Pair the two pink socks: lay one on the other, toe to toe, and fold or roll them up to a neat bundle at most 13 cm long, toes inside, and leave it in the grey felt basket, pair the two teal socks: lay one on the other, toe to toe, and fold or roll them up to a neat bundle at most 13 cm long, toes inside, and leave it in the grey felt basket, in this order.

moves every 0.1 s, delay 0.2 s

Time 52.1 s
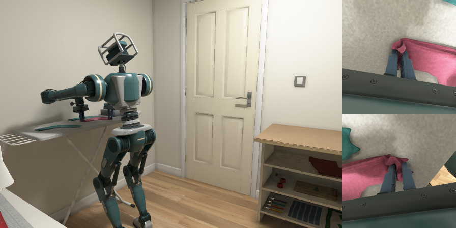C510 R372603747490599500599510499006e430541801 L323602723505600508557490582005e297544647

R498502501
hold
L501503501500500499490
hold
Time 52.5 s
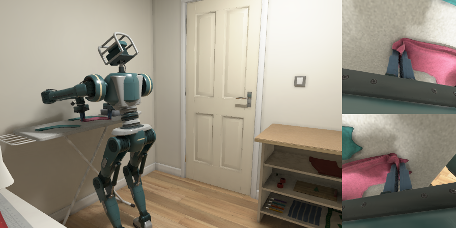C510 R371603747490600500599510499005e429541800 L324602724505600508557490581005e297544648

hold
hold
R496496501 L501501501501500499500
R493490500 L501499501503500498500
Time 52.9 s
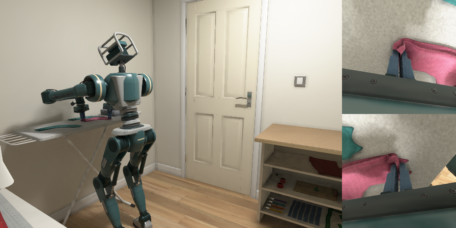C510 R371603747490600500599510499005e429541800 L324602724506599509557490581004e297544648

R488482500 L501497501506500495500
R483476500 L502495501510500492500
R476476500 L502494502515500489500
R472479500500499500500 L501494502518500487500
